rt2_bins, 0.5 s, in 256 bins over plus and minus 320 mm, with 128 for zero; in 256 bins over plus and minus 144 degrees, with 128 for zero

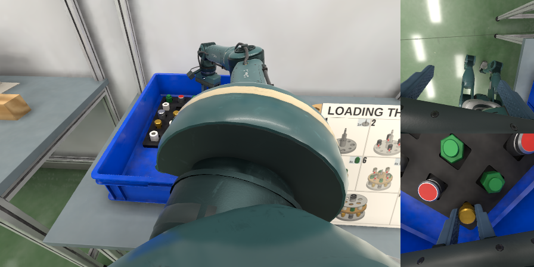R 249 -784 43, 0 -1 -100, 89 -45 0, 27. L 353 220 407, 0 0 -100, 0 -100 0, 110. Base. Head -72 42. Camera 55 -80 474, 23 -71 -67, -95 -31 0

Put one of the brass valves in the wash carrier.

0 121 131 158 128 128 118 253 128 128 128 128 128 128 0 128 128 128 128 128
